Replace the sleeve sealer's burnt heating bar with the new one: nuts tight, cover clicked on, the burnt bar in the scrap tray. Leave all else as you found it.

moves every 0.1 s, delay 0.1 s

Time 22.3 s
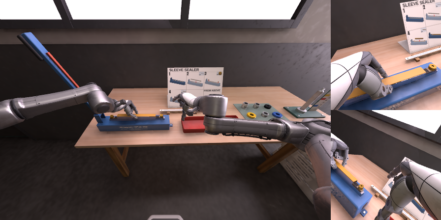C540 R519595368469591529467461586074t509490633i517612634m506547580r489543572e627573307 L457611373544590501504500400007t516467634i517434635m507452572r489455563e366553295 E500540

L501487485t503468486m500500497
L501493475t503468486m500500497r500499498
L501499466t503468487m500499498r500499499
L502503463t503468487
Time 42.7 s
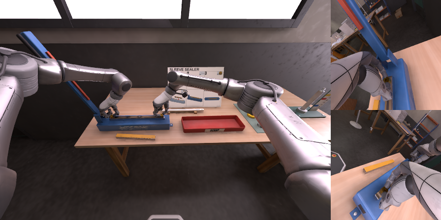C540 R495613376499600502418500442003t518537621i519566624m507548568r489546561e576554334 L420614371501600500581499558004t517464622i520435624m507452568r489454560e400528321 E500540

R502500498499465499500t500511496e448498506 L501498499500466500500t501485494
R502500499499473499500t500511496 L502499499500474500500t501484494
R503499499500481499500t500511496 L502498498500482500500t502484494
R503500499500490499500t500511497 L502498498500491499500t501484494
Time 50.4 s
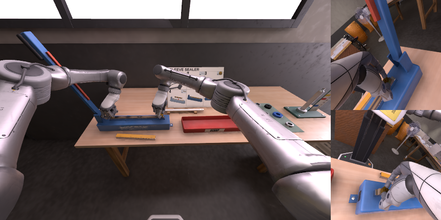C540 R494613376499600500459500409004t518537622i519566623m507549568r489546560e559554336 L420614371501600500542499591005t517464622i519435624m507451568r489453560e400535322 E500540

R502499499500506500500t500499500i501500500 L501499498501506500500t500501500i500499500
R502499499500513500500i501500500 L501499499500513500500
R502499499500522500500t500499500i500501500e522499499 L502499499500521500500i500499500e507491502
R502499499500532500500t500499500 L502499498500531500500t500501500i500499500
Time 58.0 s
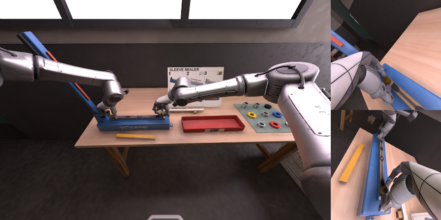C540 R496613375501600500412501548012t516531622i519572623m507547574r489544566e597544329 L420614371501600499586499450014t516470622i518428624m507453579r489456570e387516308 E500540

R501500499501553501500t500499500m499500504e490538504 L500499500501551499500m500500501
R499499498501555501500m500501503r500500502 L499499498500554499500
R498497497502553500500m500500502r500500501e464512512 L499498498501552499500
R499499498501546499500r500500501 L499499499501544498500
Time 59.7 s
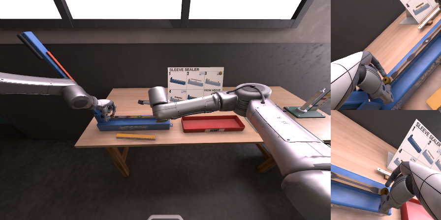C540 R496613374501600500520500598011t517531622i518570623m507547580r489544571e579556334 L420614372500600499479499402010t517468622i518430624m507453580r489457571e369517288 E500540

R501499499500497501500t500499500i500496501 L501499499500497500500t501495500i500501500
R501499499500495501500i500496501 L501499499500495500500t500499500
R501499499500489500500t500504499i500498499 L501499498500489500500t501494498i501507497m500500499r500500499
R501500499500481500500t501510497i501492495m500500497r500500498 L502499498499481500500t501489496i502513494m500500496r500500497
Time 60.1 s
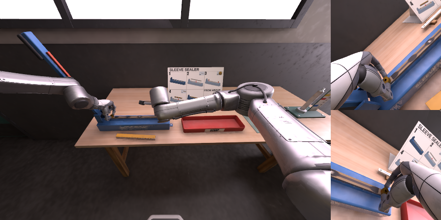C540 R496613374500600500513500599008t517532622i519566625m507547580r489544571e582555334 L420614372500600500486500401006t517464623i518432624m507453580r489457571e370516289 E500540

R502499499500472501500t501516495i502487492r500500497 L502499498499472501500t501485494i503517492
R502499499500463501500t501516495i502486493m500500496r500500497e529494492 L502498499500463501500t501486494m500500496r500500497
R502499500500455501500t501515495m500500497r500500497 L502498499500455501500t501485495m500500497r500500497e527497530
R502498500500450501500t501515495m500500497r500500497 L502498498500450501500t501485495m500500497r500500497
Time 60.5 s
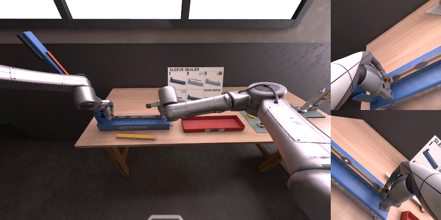C540 R496613375501600500475501597004t517535622i519564623m507547577r489544569e590553332 L420614371501600499524499403003t517463622i519434623m507453576r489457568e374515294 E500540

R502498500500451501500t501514495m500500497r500500497 L502498499500451501500t501485495m500500497r500500497
R501499499500454501500t501514495m500500497r500500497e506471497 L502498499500454502500t501485494m500500497r500499497
R501499500500457501500t501514495m500500497r500501497 L501498498499457501500t501485494m500500497r500499497
R502499501500461501500t501514496m500500497r500501497 L501499499499459501500t501484494m500500497r500499497
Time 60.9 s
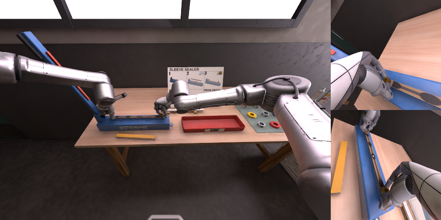C540 R496613375502600500417501556004t517536621i519565623m507547573r489544565e597544329 L419614371502600500582499442003t517463622i519435623m507453572r489456564e385516307 E500540

R501499500500462501500t501514496m500500497r500501497e490509504 L501499499499461501500t501484494m500500497
R501499500499461500500t501513496m500501497e486536507 L502498499499460501500t501484494m500499498r500499498e524512520
R501499500499454500500t501513495r500501498 L502499499499455500500t501484494m500499498
R501499499499449500500t501513495 L501499499499450500500t501484494r500498499
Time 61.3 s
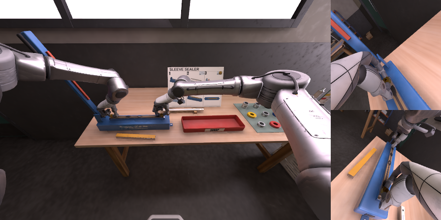C540 R495613376501600502400501493003t517537622i518565623m507548569r489545561e590549332 L420614371501600501600499507003t517463622i519435623m507452569r489455561e397522318 E500540

R501499499499449500500t500513495m500501499r499502499 L501499499499450500500t501485494m500499499
R501499499498453500500t500512495i503485493 L501499499500454500500t501484494i502514493
R501499498499459499500t500512496e444503509 L501499499500460500500t501484494
R501499498500466499500t500512496e450493506 L501499499500466499500t501484494
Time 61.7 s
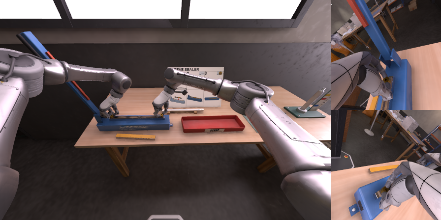C540 R495613376498600501430500429004t518537621i518566623m507549568r489547560e571555335 L420614371500600501571499571004t517463622i519435623m507451567r489453560e401531322 E500540

R501499498500474499500t500512496 L501499498500475499500t502484494
R502499498499482499500t500512496 L501499498500483500500t502484494
R502499499499490499500t500512496 L501499499500491500500t502484494
Rt500512496 Lt502484494
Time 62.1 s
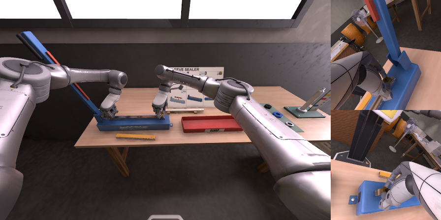C540 R494613375498600500458499409004t518537622i519566623m507549568r488547560e560553336 L420614371500600501543499590004t517463622i519435623m507451567r489453560e401534322 E500540

Rt500512495 Lt502484494
Rt500512495 Lt501484494
R502499499501501499500t500509497i502489495 Lt501489496i502510496
R502499499501503499500t500502500i501496499 L500499498500502500500t500497499i500503499
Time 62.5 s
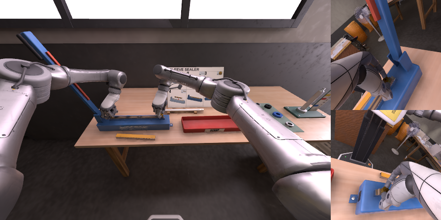C540 R494613376499600500458500409004t518537621i519566623m507549568r488547560e559553336 L420614371501600501542499591004t517463622i519435623m507451567r489453560e401534322 E500540

R502499499500505500500t500499500i500501500 L501499498500505500500t500501500i500499500
R502499499500512500500t500499500 L501499498500512500500
R502499499500520500500t500499500 L501499498500520500500i500499500
R502499499500530500500t500499500i500500499e533499498 L501498498500530500500t500500499i500499500e504486499
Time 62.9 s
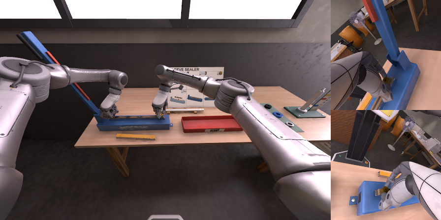C540 R495613376500600501443501418007t517536622i519568624m507549568r488547560e566553336 L420615371501600500558499582007t517466622i518433624m507451567r489453560e401532322 E500540

R502499499500540501500t499497500i499502500 L501498498500539500500t500502500i500497500
R503499498500549501500t499495500i499504499m500499504r500498504e553492491 L501498498501548501500t499505500i499494500m500501504r500502503
R502499498500552501500t499495500i499504500m500498508r501497507 L500498498501552501500t499505500i499495500m500501506r500503507
R501498498501548502500m500498508r501497507e537475490 L500497498500548500500t499503500i499498500m500501506r500503507
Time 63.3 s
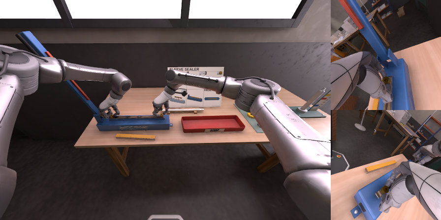C540 R495614376502600500404502471012t517531622i518572623m507547571r489545563e585549333 L420615371501600500596499527013t516470622i518428624m507452571r489455563e398523318 E500540

R500498498501543502500i500500501m500500507r501499507e524466491 L500498499500542500500m500500507r500501506
R501499498501540501500i500499500m500500505 L499499499501538500500m500500506r500500504
R501499498500537501500r500500503 L500499499501536500500m500500506r500500503
R500499496500535502500m500500502e513507496 L500499499500534500500r500500502
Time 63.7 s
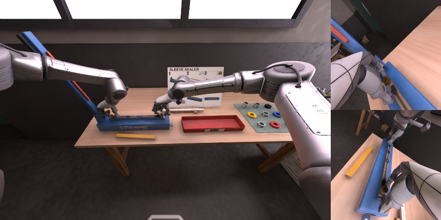C540 R496613376502600500403502524013t516530622i518572624m507547579r490544570e592536330 L420614371501600499597499475014t516471622i518428624m507453578r489456569e393518313 E500540

R500500496501534502500e516542498 L500499499500534500500
R501500498501541501500r500500501e509552500 L501499500501540500500r500500501
R501500498501550501500 L501498500501548499500e470496471
R500499498501554501500 L499498499500552499500
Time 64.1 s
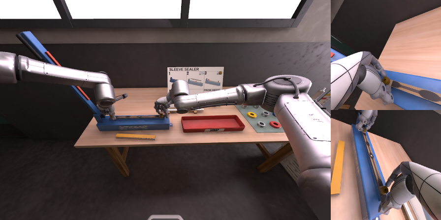C540 R496613375501600499432501573013t516530622i518572623m507547580r489544571e596546329 L420614371500600499567499426014t516471622i518428624m507453580r489457571e383515305 E500540

R498498498501553500500e468512511 L498498498500552499500
R499500498501547499500 L498500498501546499500e477504474
R499499499501538499500 L499499500501537498500
R501499499501528499500 L501498501501527498500
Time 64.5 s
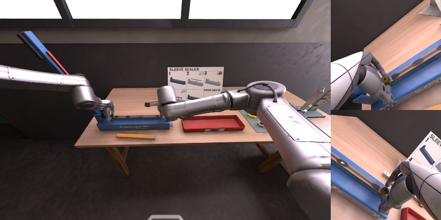C540 R496613375499600499503501600013t516530622i518572623m507547580r489544571e584554334 L420614371499600499495499400014t516471622i518428624m507453580r489457571e372515291 E500540

R502500499501519499500e479498505 L501499501501517498500
R501499499500510499500 L501499500500509499500
R500498498500504499500 L500498499500503499500
hold
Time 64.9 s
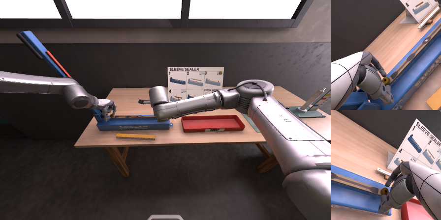C540 R496613374500600500521500598013t516530622i518572623m507547580r489544571e579553335 L420614372499600499478499403014t516471622i518428624m507453580r489457571e369516288 E500540

hold
hold
hold
R501499499500499500500t500501500i500498500 L501499499500499500500t500498500i500502500
R501499499500498500500t501504500i501495500 L501499499500498500500t501495500i501505500
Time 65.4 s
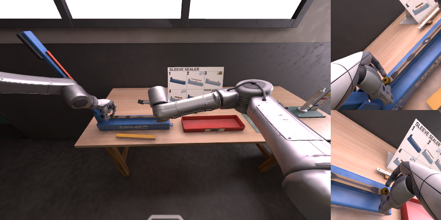C540 R496613374501600500521500598013t516530622i518572623m507547580r489544571e578553335 L420614372500600499478499402014t516471622i518429624m507453580r489457571e369517288 E500540

R502499499500498500500 L502499499500498500500
R502499499500497501500t501504500i501495500 L502498499500498500500t501495500i501505500
R501499499500497501500t500499500i500495500 L501498499500497500500t501495500i501505500
R501499499500495500500i500495500 L501499499500494500500t500498500i499500500
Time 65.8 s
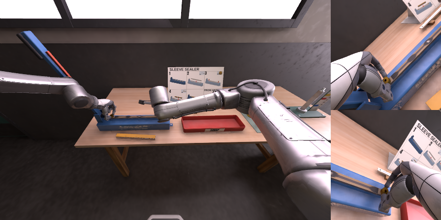C540 R496613374500600500517500599008t517533622i519566624m507547580r489544571e580553334 L420614372500600499482499402006t517465622i519433624m507453580r489457571e369516288 E500540

R501499499500489500500t500500501i499500500e509496498 L502499498500488500500t500495498i500506497m500500499r500500499e503499505
R501499499500481500500t501507498i501495497m500500499r500500499 L501499498500481501500t501489496i502511494m500500496r500500497e510494511
R501499499500472500500t501513496i502489494m500500497r500500497 L501499498500472501500t501485494i503516492
R502499499500463501500t502516494i503485492 L502498498500464501500t501486495m500500497r500500497
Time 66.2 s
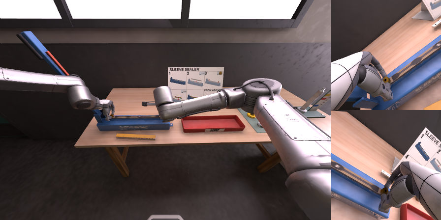C540 R496613375501600500490501599005t517534622i519564623m507547579r489544570e586551333 L420614371501600499509499400004t517464622i519434623m507452577r489457569e373515292 E500540

R502499499500455501500t501514495i503486493m500500496r500500497e531493490 L502498499500455501500t501486495m500500497r500500497
R502499499500450501500t501514496m500500497r500500497 L502498499500450501500t501486495i503515493m500500497r500500497
R502498499500452501500t501513496m500500497r500500497 L502498498500451501500t501485495m500500497r500500497e535501535
R501499499500455502500t501513496m500500497r500500497e504471497 L502498498499455501500t501485495m500500497r500499497
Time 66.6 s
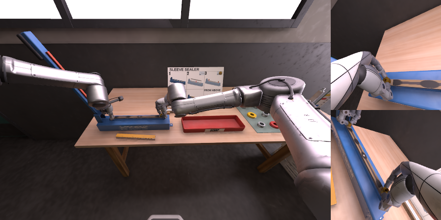C540 R496613375502600500435501576004t517536621i520564623m507547575r490544567e595548330 L420614371502600500564499424004t517464622i519435623m507452574r489457566e380515300 E500540

R501499499499458501500t501513496m500500497r500500497 L501498498499458501500t501485495m500500497r500499497
R502498500500461501500t501513496m500500497r500501497 L501499499499461501500t501485494m500500497r500499497
R501498500500464501500t501512496i501486494m500500497r500501497e493516504 L502499499499463501500t501485494m500500497r500499497
R501499499500463500500t501512496m500500497e492548507 L502498499499462501500t501485494m500499497
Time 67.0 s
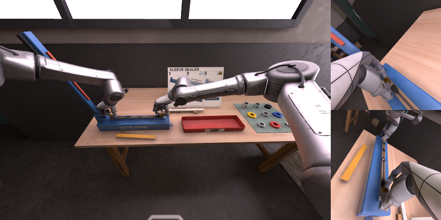C540 R496613376501600501403501525003t517536621i520565623m507547571r489544563e594536330 L420614371502600500597498474004t517464622i519435623m507452570r489455562e391517311 E500540

R502500499499455500500t501513495m500501497r500501498 L502499499499455501500t501485495r500499499
R502499499498448500500t501512496i503485493 L502499499499449500500t501485495r500498499
R500499499498448500500t501511496i503485493m500501499r499501499 L501499499500449500500t501485495
R500499498499451500500t501511496r499501499 L501499499500453500500t501485494
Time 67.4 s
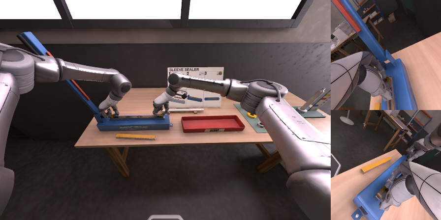C540 R495613376500600501413500450003t518537621i520566624m507548568r489546561e581554334 L420614371501600501586499550004t517464622i519435623m507451568r489453560e400526320 E500540

R501499498499458500500t501511496i502484492 L501499499499459500500t501485494
R501499498499465499500t500511496e451497504 L501499499499466500500t501485494
R502499498500473498500t500511496 L501499499500474500500t501485495i502514494
R502499498500481499500t500511496 L501499499501482500500t501485495
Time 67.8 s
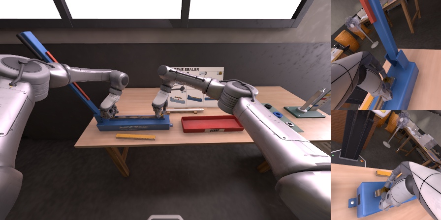C540 R494613375499600501447500415004t518537621i519565623m507548568r488546560e567555335 L420614371501600500553500585004t517464622i519435623m507451568r489453560e401532322 E500540

R502499499500490499500t500511496 L501499499500491500500t501485495
Rt500511496 L501499499500497500500t501485494
Rt500511496 Lt501485494
Rt500511496 Lt501485494
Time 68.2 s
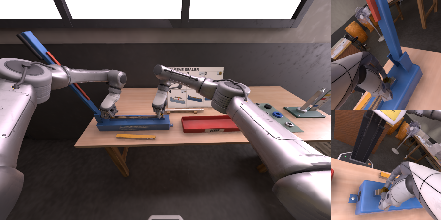C540 R494613376499600501458500409004t517537621i519565623m507548568r488546560e560554336 L420614371500600501542499591004t517464622i519435623m507451568r489453560e401534322 E500540

R501499498500500500500t500511496 Lt501485494
Rt500511496 Lt501485494
Rt500511496 Lt501485494
Rt501512496 Lt501485494
Rt501512496 Lt501485494
Rt501512496 Lt501485494
Rt501512496 Lt501485494
Rt501512496 Lt501485495
Rt501511497i502485493 Lt501486495i502513494
R502499499500501500500t500505498i501493497 L501499498500501500500t501493498i501507497
R502499500500503500500t500500499i501500500 L501499498500503500500t500500499i500501500
R503499500500508500500t500499500i501501500 L501499499500509500500t500501500i500499500
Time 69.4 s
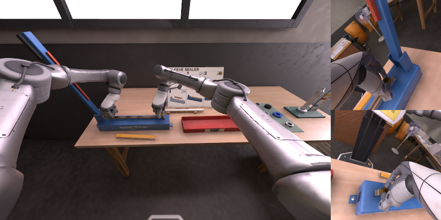C540 R494613375500600500457500410005t517536622i519565623m507548568r488546560e560554336 L420614371501600500543499590005t517465622i519435623m507451568r489453560e401534322 E500540

R503499499500515500500 L501499499500516500500
R503500499500525500500t500499500i500500499 L501499499501525500500t500500499i500499500
R502500500500535500500t500498500i500501500e538501496 L501499498501534500500t500501500i500499500
R502499500501545501500t499496500i499503500 L501498498500543500500t499504500i499495500m500500501r500501501
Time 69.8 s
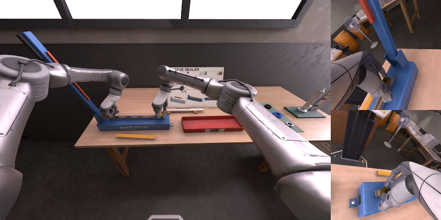C540 R495613376501600500434501425007t517535622i520568624m507548568r488546560e572554335 L420615371501600501568498573008t517466622i519433624m507451568r489453560e400529321 E500540

R502499499501552501500i499503499e555491489 L501498498500551501500t499505500i499494499m500501506r500502505
R502498498501552502500t500498500 L500498498501551501500t499504501i499496500
R502498498501547502500e534472490 L500498498501546500500t500501500m500500506r500501506e493492494
R501498498501543502500i500501500m500499504r500499503 L500498498500542500500m499500506r500501506e486486486
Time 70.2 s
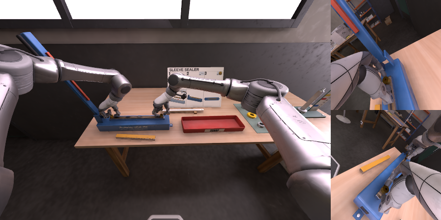C540 R495614376502600501402502480012t517531622i519571623m507548568r488546560e588550332 L420615371501600500598499518014t516471622i518428623m507452573r489455564e396523317 E500540

R500499498501540502500t500499501i499500501m500499507r500499506 L499499499500540500500m499500506r500501505
R500499497500538502500i499500501m500498508e514507495 L499498499501538500500r500501504
R500499497500538502500m500500507r501499506 L500499499501537500500m500500502
R501500498501544501500t500499500m500500505r501499505 L501499500501542499500
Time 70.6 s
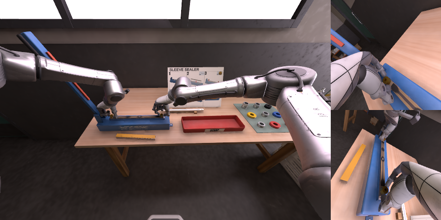C540 R496613376501600499411501546012t516531622i518572624m507546575r489545566e597544329 L420614371500600499588499452014t516470622i518428624m506453579r489456570e387516308 E500540

R500500498501550500500m500501504r501498505 L500499500500549499500
R499499498501553500500r500499503 L498499499500553499500m500500501e468499467
R498499498502553500500 L498499498501552499500
R499499498502547500500 L499498499501546499500
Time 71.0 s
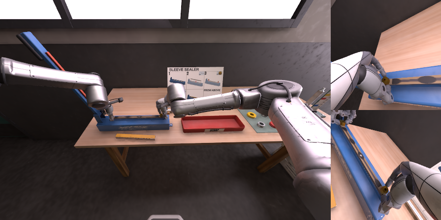C540 R496613375500600499465501594013t516530622i518572624m507547580r490543571e590553332 L420614371499600498533499405014t516470622i518428624m507453580r489456571e374515295 E500540

R500499498501538499500 L500499499500537498500
R502499499500527499500 L500498501501526498500
R502499499500518499500e479500505 L500498501501517498500
R501499499501511499500 L501499500500509499500e498502499
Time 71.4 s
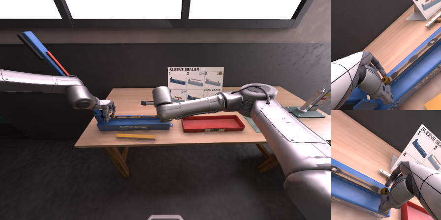C540 R496613374499600500515501599013t516530622i518572624m507547580r489544571e581556334 L420614371499600499483499401014t516470622i518428624m507453580r489456571e369517288 E500540

L500499500500503499500
R501499499 L501499499
hold
Li500501500
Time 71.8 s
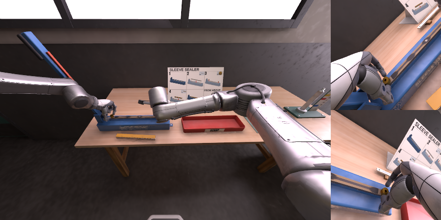C540 R496613374500600500522500598013t516530622i518572624m507547580r489544571e579556334 L420614372500600499477499403014t516470622i518428624m507453580r489456571e369517288 E500540

R501499498500499500500t501504500i501496500 Lt500497501i500504500
R501499498500498500500t501505500i501495500 L501499499500498500500t501496501i501505500
R501499499500498500500t501505500 L502498499500497500500i501506500
R501499499500498500500t501505500i500495500 Lt501494500i501506500
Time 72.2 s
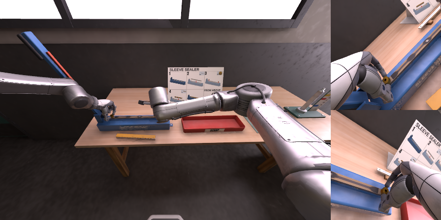C540 R496613374500600500520500598008t517533622i519568624m507547580r489544571e579555334 L420614372500600499479499402009t517467623i518431624m507453580r489456571e369517288 E500540

R501499499500497500500t500500499i500495500 L502499499500497500500t501494500i500506500
R501499500500496500500t500499500i500498500 L501499499500496500500t501497499i500501499
R501500500500491500500t501507498i501494497m500500499r500500499 L501499498500491500500t501494497i501507496m500500499r500500499
R501499499500485500500t501514496i502490494m500500496r500500497 L501499498500484500500t501488495i502512493m500500496r500500497
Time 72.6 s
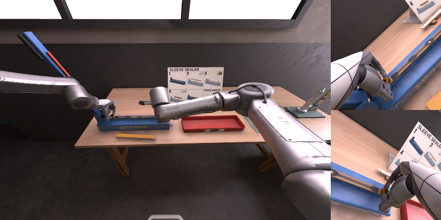C540 R496613375501600500514500599008t517532622i518565624m507547580r489544571e580555334 L420614372500600499485499401006t517465623i518433625m507453580r489456571e370516289 E500540

R501499499500476501500t501516495i502488494 L502499499500476501500t501484494i503517492
R501499499500467501500t501515495i502488494m500500497r500500497 L502498499500467501500t501485495r500500497
R502499499500458501500t501516494i502487493m500500497r500500497e529491492 L502498498500458501500t501486495m500500497r500500497
R501499499499451500500t501515494m500500497r500500497 L502498498500451501500t501486495m500500497r500500497e531498534
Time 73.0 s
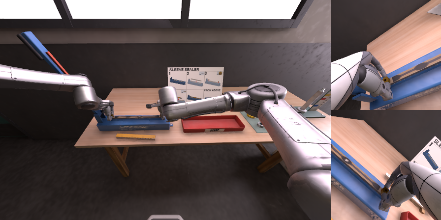C540 R496613375501600500474500597004t517535622i519564623m507547576r489544568e588554332 L420614371501600499526499403003t517463622i519434623m507453576r489456568e373515293 E500540

R502499499499450501500t501515495m500500497r500500497 L502498498500450501500t501486495m500500497r500500497
R501498499500453502500t501514495m500500497r500501497 L502498499500453501500t501486495m500500497r500499497
R501499499500456501500t501514496i503486494m500500497r500501497e500471499 L502498498499456501500t501485495m500500497r500499497
R501498500500459501500t501514495m500500497r500501497 L501499498499458501500t501485495m500500497r500499497
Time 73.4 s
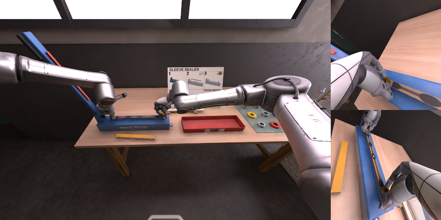C540 R496614375502600501413501549004t517536621i519565623m507547572r489544563e596543329 L419614371502600500587498450004t517464622i519435624m507453572r489455563e387516308 E500540

R501498500500461501500t501514495m500500497e489496504 L501499498499460501500t501485495m500500497
R501498500499462500500t501514495m500501497r500501498e486528507 L502498498499462501500t501485494m500499497r500499498
R501499499499457500500t501513496i502485493 L502499499499458501500t501485494e524515520
R501499498499450500500t501513496r500502499 L502499499499452500500t501485494r500498499
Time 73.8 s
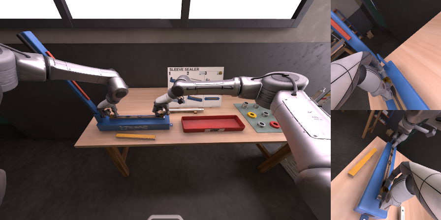C540 R495613376501600502400501491003t518537621i520566624m507548568r489545561e591547331 L420614371501600500600499509004t517464622i519435623m507452568r489454561e396521316 E500540

R501499498499449500500t500513496 L501499499499450500500t501485495
R500499498498451500500t501512495 L501499498500452500500t501485495
R501499497498456499500t501512495 L501499498500458500500t501485495i502514493
R501499497499463499500t501512496i501484492e448499506 L501499499500464500500t501485494
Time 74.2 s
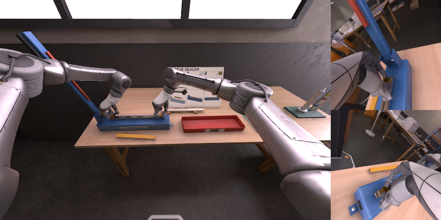C540 R495613376499600501426500433003t518538622i521566624m507548568r489547560e577554334 L420614371501600501574499567004t517464622i519435623m507452568r489453560e400528320 E500540

R502499497500471499500t501512496 L501499499500472500500t501485494
R502499498500479499500t501512496 L502499498500480500500t501485494
R502499498500487499500t501512496 L502498498500488500500t501485494
Rt501512496 Lt501485494
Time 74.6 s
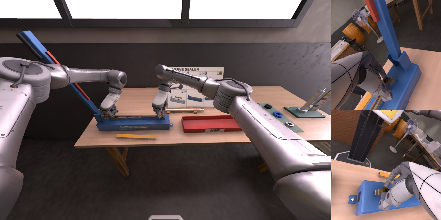C540 R495613375499600500458500409004t518537622i520566624m507548568r489547560e561554336 L421614371501600500542499591004t517464622i519435623m507452568r489453560e401534322 E500540

Rt501513495 Lt501485495
Rt501513495 Lt501485495
R502499498500500500500 Lt501485495
Lt501485494
L501499498t501485494
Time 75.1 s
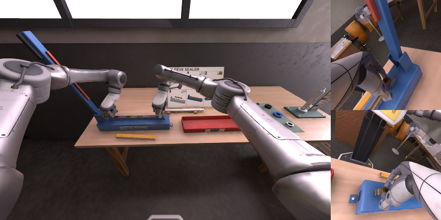C540 R494613375499600500459500409004t518537622i520566624m507548568r489547560e560553335 L421614371501600500542499591004t517464622i519435623m507452568r489453560e401534322 E500540

Lt501485494
Lt501485494
R502499498500501500500t500506498i500492496 L501498498500501500500t500492498i501507497
R502499498500503500500t500501500i500499500 L501498498500503500500t500500501i500501500
R502499499501509500500t500499500i500501500 L501498498501508500500t500501500i500499500
R502499499501516500500 L501499498501515500500
